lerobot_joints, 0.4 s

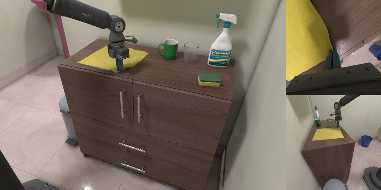R joints 39 58 59 -1 62 -13, 553 -437 534, 1 -2 -100, -43 -90 2, 2. Camera -261 -879 1042, 75 29 -59, 36 -93 0
{"j1.pos": 39.1, "j2.pos": 57.7, "j3.pos": 58.7, "j4.pos": -0.9, "j5.pos": 62.4, "j6.pos": -13.5, "grip.pos": 2}

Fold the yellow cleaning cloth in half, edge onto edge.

{"j1.pos": 31.2, "j2.pos": 47.0, "j3.pos": 71.2, "j4.pos": -17.5, "j5.pos": 54.6, "j6.pos": -3.8, "grip.pos": 0}
